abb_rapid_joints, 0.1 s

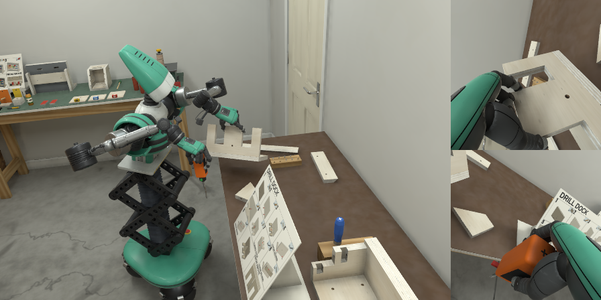R joints 74 111 -40 136 -88 65 -145, 400 -343 226, 9 -1 -100, 100 0 9, 36, tips 15 19 124, 24 69 125, 6 69 125, -10 43 56, -22 42 51. L joints 114 2 -80 91 59 -116 56, 479 -54 247, 8 50 -86, -99 17 1, 54, tips 19 -1 125, 16 -95 125, 6 -45 63, -10 -43 56, -22 -42 51. Torso joints 205. Base. Camera 835 -1535 971, -23 85 -48, 97 22 -8
T_ROB_R: MoveAbsJ [74.0,111.1,-39.6,136.2,-87.8,65.3,-145.4], vmax, fine, tool0;
T_ROB_R: g_MoveTo 35.7;
T_ROB_R: Set_thumb [14.8,18.6,124.3];
T_ROB_R: Set_index [23.8,69.2,125.2];
T_ROB_R: Set_middle [6.1,69.4,125.3];
T_ROB_R: Set_ring [-10.3,42.9,55.5];
T_ROB_R: Set_little [-22.1,42.2,50.7];
T_ROB_L: MoveAbsJ [114.4,1.9,-79.6,90.8,58.8,-115.7,56.1], vmax, fine, tool0;
T_ROB_L: g_MoveTo 53.7;
T_ROB_L: Set_thumb [19.0,-1.3,125.3];
T_ROB_L: Set_index [15.6,-95.1,125.1];
T_ROB_L: Set_middle [6.3,-44.8,63.0];
T_ROB_L: Set_ring [-10.1,-43.3,55.7];
T_ROB_L: Set_little [-22.0,-42.1,50.5];
Set_torso [204.7];
Set_base [0.0,0.0,0.0];

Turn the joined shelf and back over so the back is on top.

T_ROB_R: MoveAbsJ [73.0,111.5,-38.5,136.2,-87.3,65.0,-145.4], vmax, fine, tool0;
T_ROB_R: g_MoveTo 20.8;
T_ROB_R: Set_thumb [17.5,55.2,112.4];
T_ROB_R: Set_index [21.7,51.2,120.2];
T_ROB_R: Set_middle [5.4,51.5,117.6];
T_ROB_R: Set_ring [-10.7,42.3,56.1];
T_ROB_R: Set_little [-21.7,42.2,50.7];
T_ROB_L: MoveAbsJ [119.5,-3.0,-84.0,85.0,65.6,-115.3,63.7], vmax, fine, tool0;
T_ROB_L: g_MoveTo 38.6;
T_ROB_L: Set_thumb [16.3,-47.3,119.3];
T_ROB_L: Set_index [19.2,-45.4,117.1];
T_ROB_L: Set_middle [6.3,-44.3,63.0];
T_ROB_L: Set_ring [-10.3,-43.6,55.6];
T_ROB_L: Set_little [-21.4,-41.7,50.9];
